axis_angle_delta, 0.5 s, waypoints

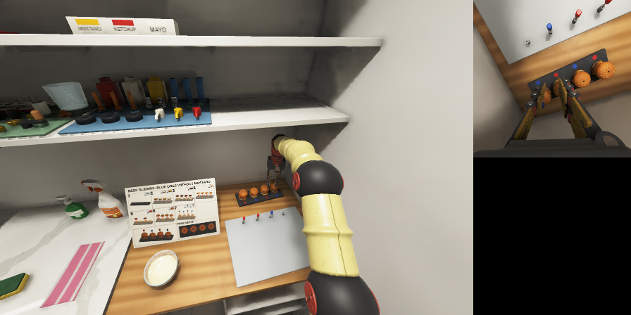R 745 -50 143, -1 2 -100, 15 99 2, 30. Base. Camera 69 187 807, 82 -3 -57, -4 -100 0

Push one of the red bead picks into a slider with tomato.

position: -14.6 9.8 -2.0; rotation: -0.11 -0.06 0.99 6.9
base: 0.0 0.0 0.0
